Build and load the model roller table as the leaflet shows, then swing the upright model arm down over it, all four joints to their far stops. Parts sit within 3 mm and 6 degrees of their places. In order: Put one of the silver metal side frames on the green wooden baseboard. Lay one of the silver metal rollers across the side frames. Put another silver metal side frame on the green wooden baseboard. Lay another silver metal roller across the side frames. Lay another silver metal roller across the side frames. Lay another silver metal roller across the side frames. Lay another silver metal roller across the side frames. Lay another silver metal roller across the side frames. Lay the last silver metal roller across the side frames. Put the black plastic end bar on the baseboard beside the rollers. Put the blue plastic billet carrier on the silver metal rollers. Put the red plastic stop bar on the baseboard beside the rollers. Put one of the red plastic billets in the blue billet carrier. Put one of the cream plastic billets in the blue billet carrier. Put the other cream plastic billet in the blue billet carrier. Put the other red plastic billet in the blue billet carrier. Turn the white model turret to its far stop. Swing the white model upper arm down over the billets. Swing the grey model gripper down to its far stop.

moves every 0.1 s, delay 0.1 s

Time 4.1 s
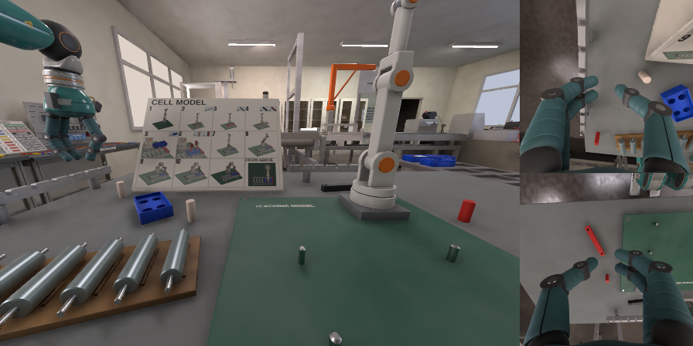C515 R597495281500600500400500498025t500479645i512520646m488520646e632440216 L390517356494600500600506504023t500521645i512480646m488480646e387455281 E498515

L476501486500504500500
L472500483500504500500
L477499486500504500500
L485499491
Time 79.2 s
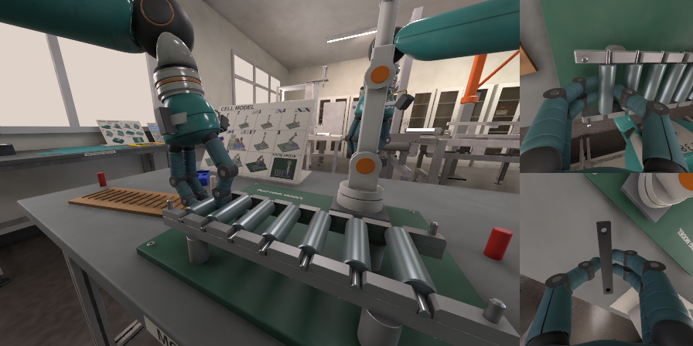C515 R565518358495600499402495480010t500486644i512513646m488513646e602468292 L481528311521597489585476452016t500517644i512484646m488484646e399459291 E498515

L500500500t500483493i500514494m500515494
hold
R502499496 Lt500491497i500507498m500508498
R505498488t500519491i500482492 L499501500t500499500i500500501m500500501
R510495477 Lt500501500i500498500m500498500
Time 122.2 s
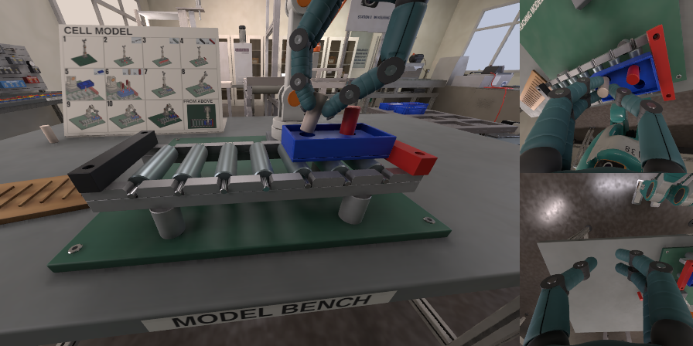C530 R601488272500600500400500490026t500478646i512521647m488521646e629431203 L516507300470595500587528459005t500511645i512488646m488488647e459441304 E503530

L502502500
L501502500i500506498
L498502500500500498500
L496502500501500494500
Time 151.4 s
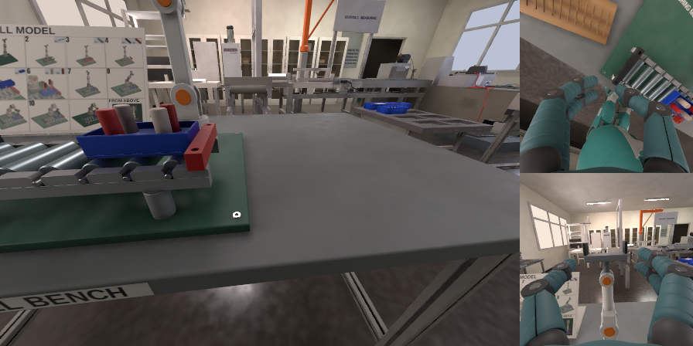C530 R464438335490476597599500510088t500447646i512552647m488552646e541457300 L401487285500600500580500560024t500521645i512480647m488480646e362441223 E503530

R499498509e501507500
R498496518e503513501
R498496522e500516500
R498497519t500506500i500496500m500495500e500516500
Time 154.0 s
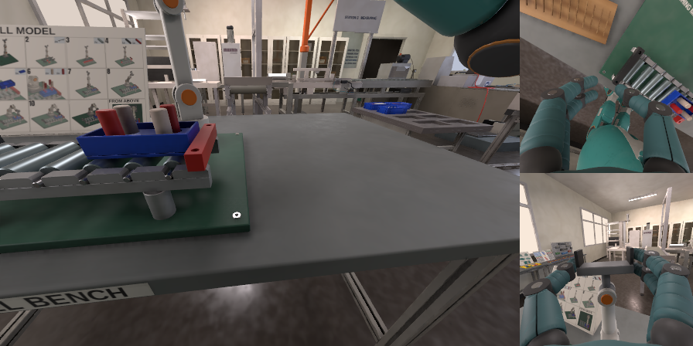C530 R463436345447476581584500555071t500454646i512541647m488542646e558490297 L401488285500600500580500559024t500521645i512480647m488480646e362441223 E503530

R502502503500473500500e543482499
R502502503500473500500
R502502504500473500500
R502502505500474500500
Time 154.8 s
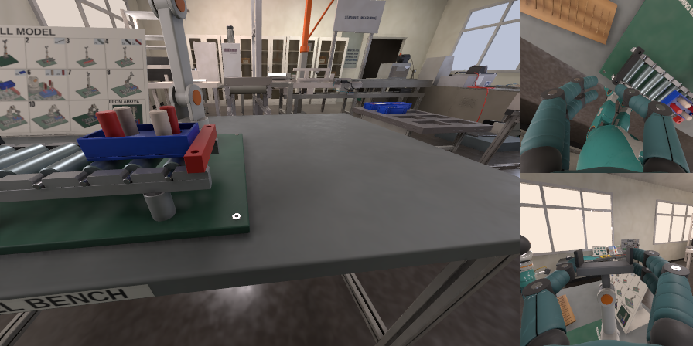C530 R463437346406475522523500597071t500454645i512541647m488541646e583462297 L401488285499600500580500559024t500521645i512480647m488480646e362441223 E503530

R500500504500480499500m500489499
R500501503501483499500
R501501500501486499500
R503501488506493500500t500518498i500486498m500488499
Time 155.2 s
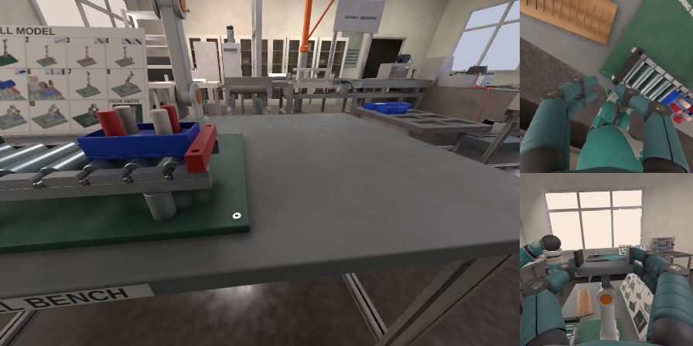C530 R464437347403475494493500600071t500453646i512541647m488541647e574453299 L401488285499600500580500559024t500521645i512480647m488480646e362441223 E503530

R505502473511499501500
R506505461515501502500
R507509455517500502500
R508513453519499502500
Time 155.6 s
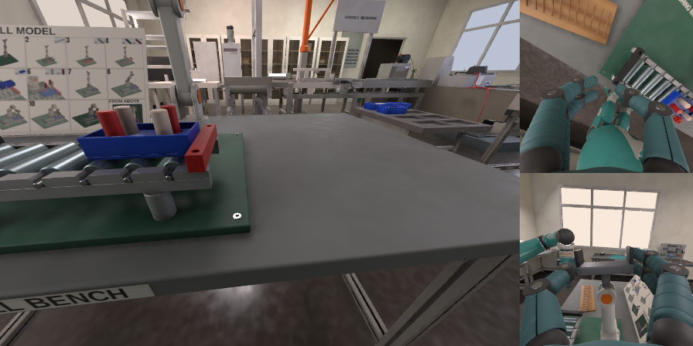C530 R465437337404476485489486598071t500453645i512541647m488541647e579454298 L401488285500600500580500559024t500521645i512480647m488480646e362441223 E503530

R508517452520499502500
R507520454520500503500
R507522458519500503500
R507522465516499502500
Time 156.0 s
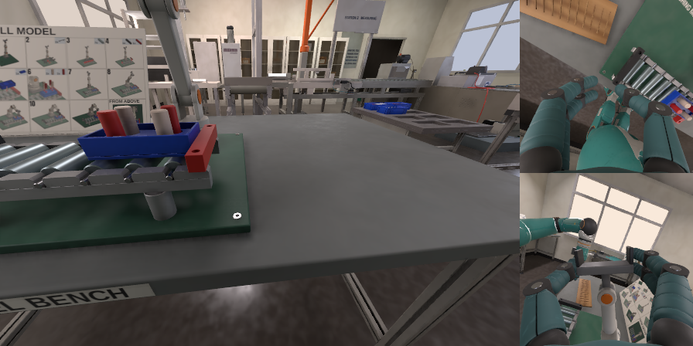C530 R467443316405478479490458590071t500453645i512541647m488541647e589460294 L401488285500600500580500559024t500521645i512480647m488480646e362441223 E503530

R507521472514500501500e512517494
R506517480513500501500e509514495
R505514486513500501500
R504515487515500502500
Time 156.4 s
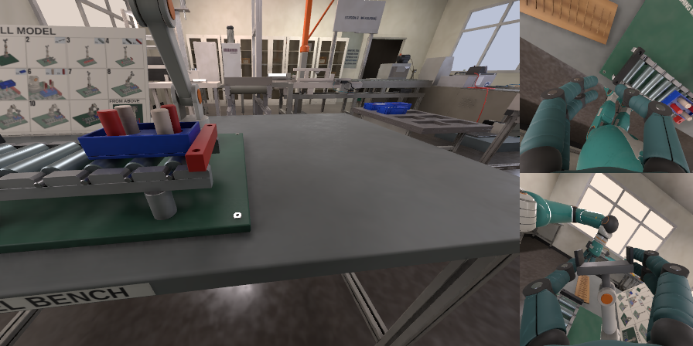C529 R469451302405481474491439579071t500454645i512541647m488542647e594467292 L401488285500600500580500559024t500521645i512480647m488480646e362441223 E503530

R505519486517500502500
R505522485520500502500
R505525485521500502500
R505528486522500503500
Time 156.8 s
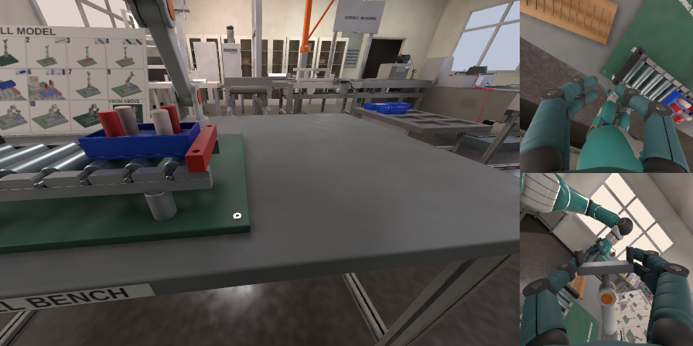C529 R469458295406485469492421561071t500454645i512541647m488542647e596472291 L401488285500600500580500560024t500521645i512480647m488480646e362441223 E503530

R505529488523501503500
R505530491523501502500
R505530493523500502500
R504530495523500503500
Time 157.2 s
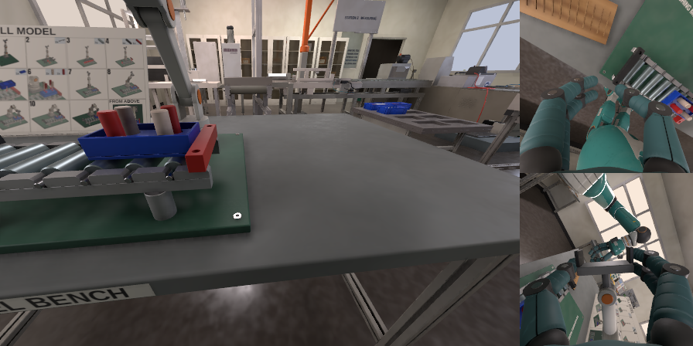C530 R470470289406492465496405532071t500454645i512541647m488542647e597477289 L401488285500600500580500559024t500521645i512480647m488480646e362441223 E503530

R503530498522500503500t500516499
R504528500520501503500
R504526502518501502500
R503523503516500502500
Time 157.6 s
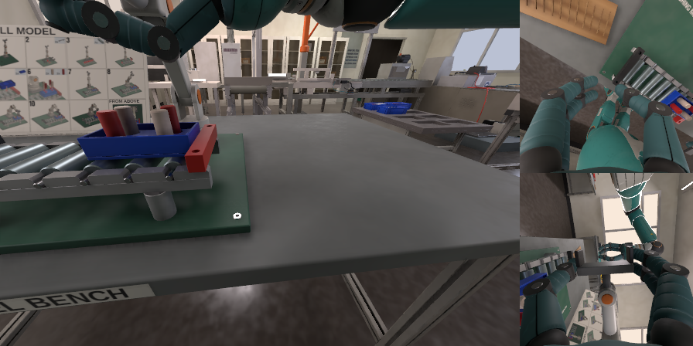C530 R470483287407500464500400500071t500454646i512541647m488542647e597483288 L401488285500600500580500559024t500521645i512480647m488480646e362441223 E503530

R503519503514500502500
R503511502508501501500
Rt500516499i500483498m500484498
Rt500516498i500480497m500481497
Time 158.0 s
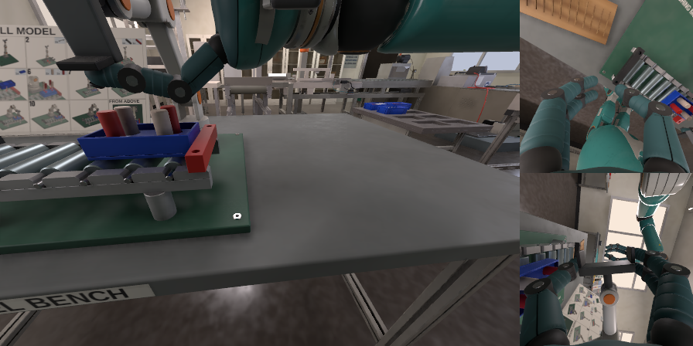C530 R470490287407505465502402480071t500456646i512543647m488544647e597485287 L401488285500600500580500559024t500521645i512480647m488480646e362441223 E503530

Rt500517498i500479497m500480497
R503502501500500500500t500516498
R503503502505500501500
R503505502510500502500
R503506502514500502500
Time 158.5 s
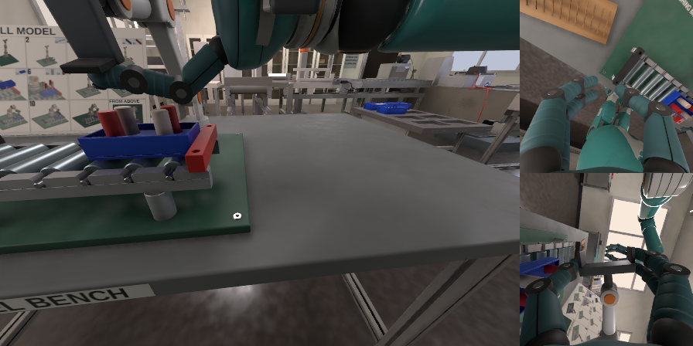C530 R470491288407506465502403476071t500456646i512543647m488544647e597485287 L401488285500600500580500559024t500521645i512480647m488480646e362441223 E503530

R503507503517500502500
R503509504520500503500t500516498i500480497m500482497
R503509504523500504500
R503509505524500504500
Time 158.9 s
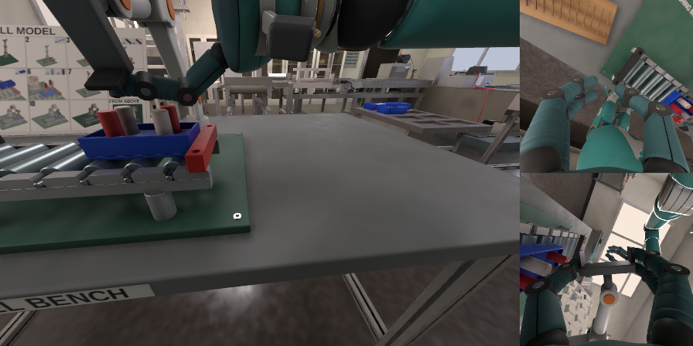C530 R470494289406512467505412452071t500456646i512543647m488544647e597485287 L401488285500600500580500559024t500521645i512480647m488480646e362441223 E503530

R503509506524500504500
R502509507525500504500t500515498i500482497m500483498
R502508508526500503500
R502507509526500503500
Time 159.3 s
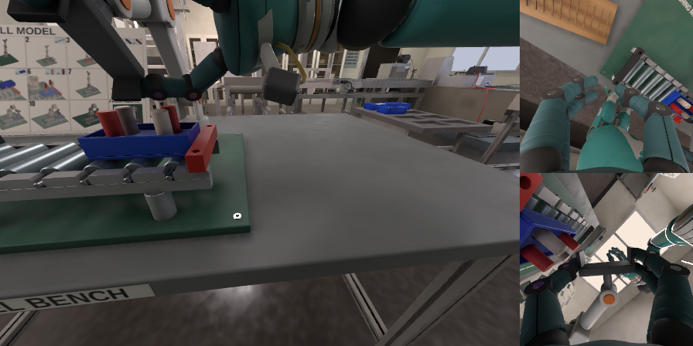C530 R470497291405519473509435424071t500455646i512543647m488543647e597485287 L401488285500600500580500559024t500521645i512480647m488480646e362441223 E503530

R502507509525500504500
R502506509524499504500t500515499m500484498
R502506509524499503500i500483498
R502505509522500503500m500485498
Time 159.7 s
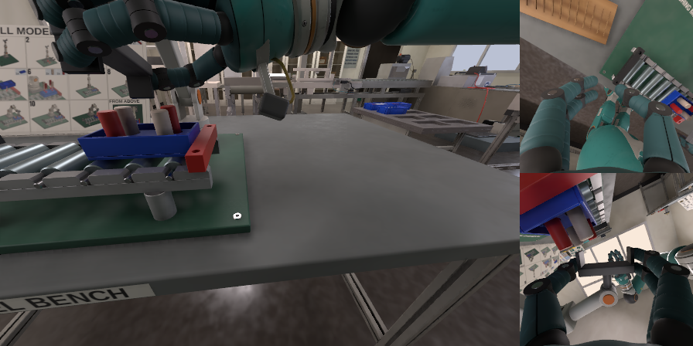C530 R469499295405523481511468406071t500455645i512542647m488543647e597485287 L401488285500600500580500559024t500521645i512480647m488480646e362441223 E503530

R502504508520500503500
R502503508518499502500
R502503507515499502500
R503503505509500501500
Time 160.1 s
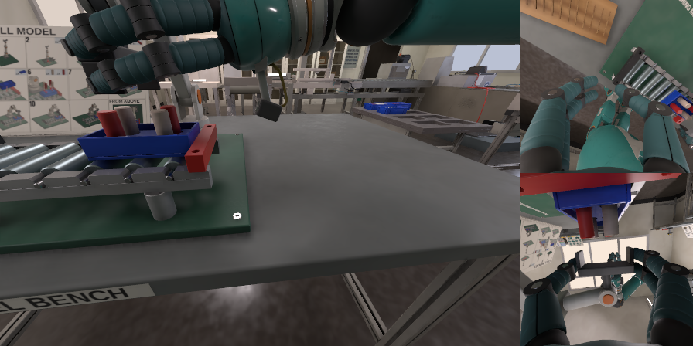C529 R469500299404524488512498401071t500455646i512542647m488543647e598485287 L401488285500600500580500559024t500521645i512480647m488480646e362441223 E503530

hold
hold
R503501504500500500500t500512499i500486498m500489499
R503501503499500500500t500504500i500495500m500496500
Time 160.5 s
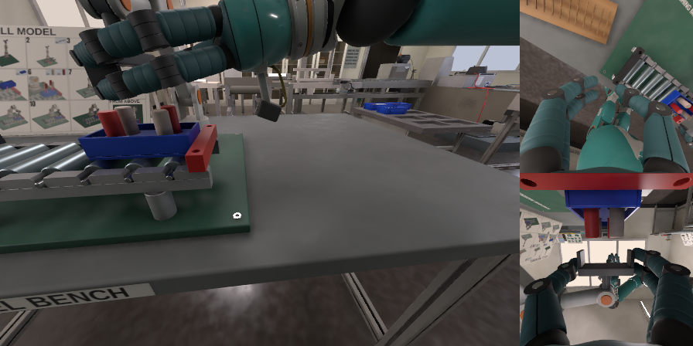C529 R469500299404524489512504401071t500455646i512543647m488542647e598485287 L401488285500600500580500559024t500521645i512480647m488480646e362441223 E503530

Rt500499500i500501500m500501500
R505500503t500498500i500502500m500502500
R512498503t500496500i500503500m500502500
R518494503t500495500i500503500m500503500
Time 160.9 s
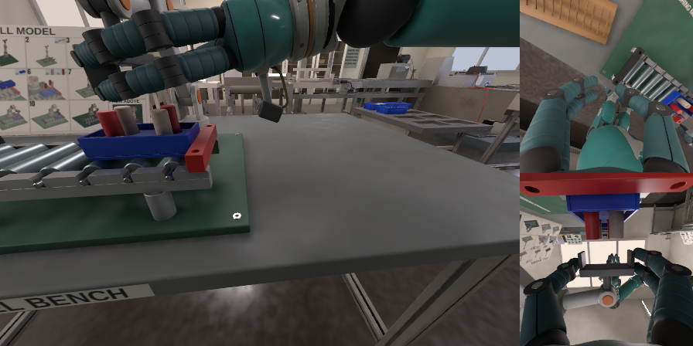C530 R470501299404525489512502401075t500454646i512546647m488545647e598485286 L401488285500600500580500559024t500521645i512480647m488480646e362441223 E503530

R522491503t500493500i500507500m500508500
R525488502m500508500
R528481502i500504500m500505500
R530474502
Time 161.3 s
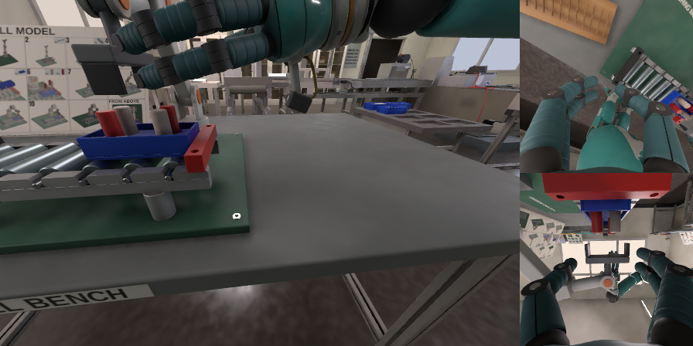C530 R479497301404525489512503401087t500447646i512552647m488552647e606485281 L401488285500600500580500559024t500521645i512480647m488480646e362441223 E503530

R532469503
R531469504
R524476503
R514485502
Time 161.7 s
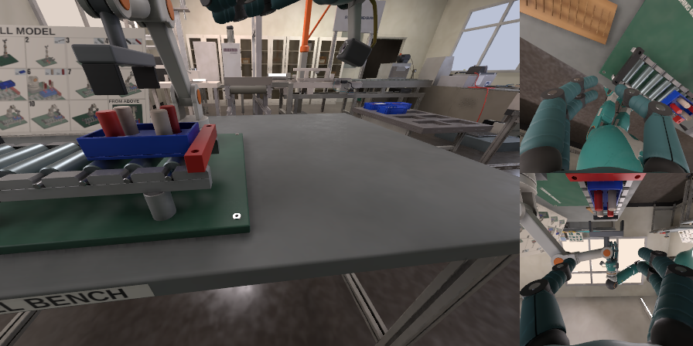C530 R493485302404525489512503401090t500446646i512553647m488553647e615479274 L401488285500600500580500559024t500521645i512480647m488480646e362441223 E503530

R506493502
hold
hold
hold
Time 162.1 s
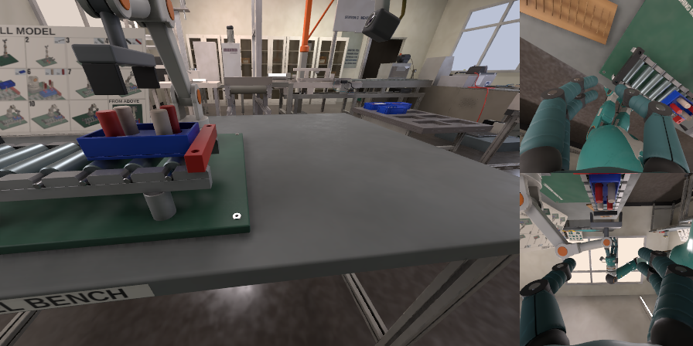C530 R497481302404524489512503401090t500446646i512553647m488553647e617477272 L401488285500600500580500560024t500521645i512480647m488480646e362441223 E503530

hold
hold
hold
hold
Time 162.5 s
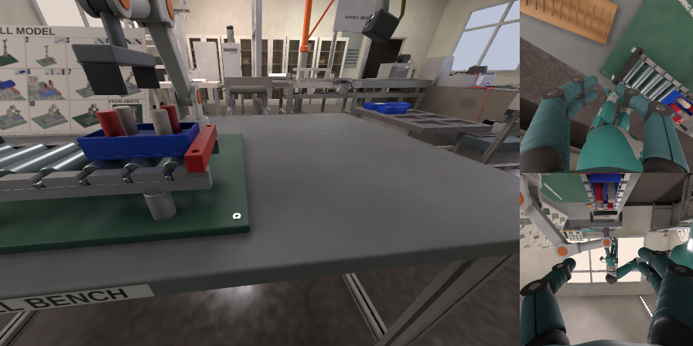C530 R497481303404524489512503401090t500446646i512553647m488553647e617478272 L401488285500600500580500559024t500521645i512480647m488480646e362441223 E503530

hold
hold
hold
hold
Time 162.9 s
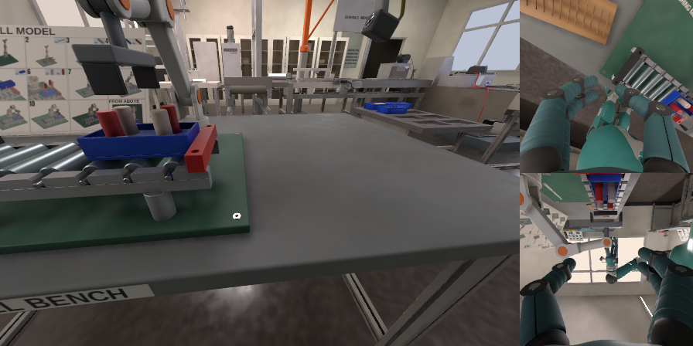C530 R497481303404524489512503401090t500446646i512553647m488553647e617478272 L401488285500600500580500559024t500521645i512480647m488480646e362441223 E503530

done
